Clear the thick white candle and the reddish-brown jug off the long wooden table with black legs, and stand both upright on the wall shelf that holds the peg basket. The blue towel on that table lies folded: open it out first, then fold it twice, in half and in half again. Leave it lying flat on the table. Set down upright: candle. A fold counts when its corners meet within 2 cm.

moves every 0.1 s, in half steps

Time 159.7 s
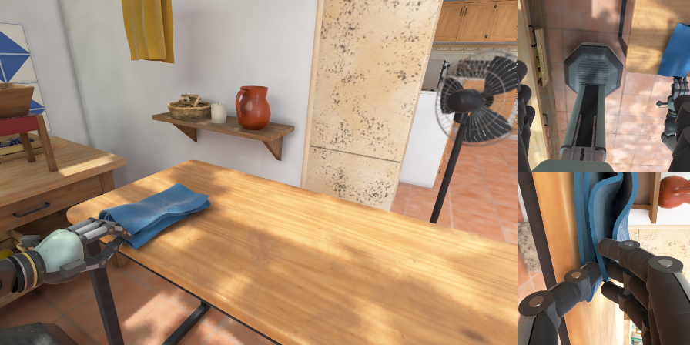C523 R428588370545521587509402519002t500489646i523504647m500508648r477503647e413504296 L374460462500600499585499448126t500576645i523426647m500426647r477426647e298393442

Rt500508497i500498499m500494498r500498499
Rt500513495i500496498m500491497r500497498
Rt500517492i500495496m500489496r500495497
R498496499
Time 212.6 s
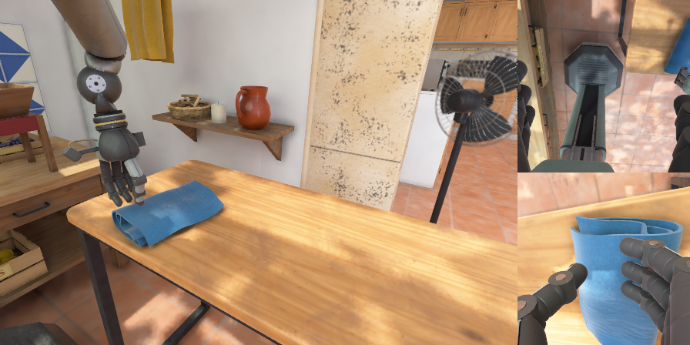C523 R433572383517598487423522560030t500476645i523523646m500523646r477523646e444466334 L374460462500600499585499448126t500576645i523426647m500426647r477426647e297393442

R501540503
R496538502
R491524504
R486516504
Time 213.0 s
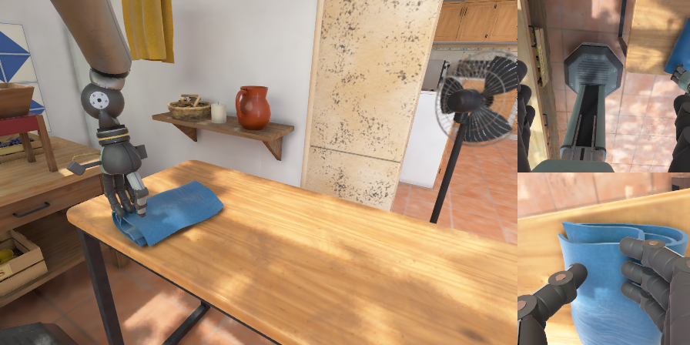C523 R432580384517598487423522560030t500476645i523523646m500523646r477523646e444468338 L375460462500600499585499448126t500576645i523426647m500426647r477426647e297393442

R484512504
R484512504
R485512503
R485514503
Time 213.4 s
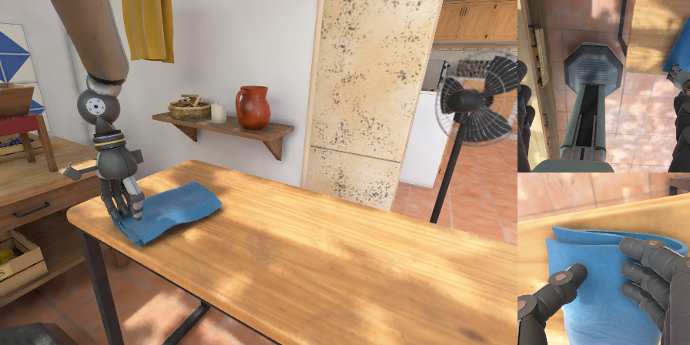C523 R429582385517598487423522560030t500476645i523523646m500523646r477523646e445470342 L374460462500600499585499448126t500576645i523426647m500426647r477426647e297393442

R486512504
R490506501r500500501
hold
hold
hold
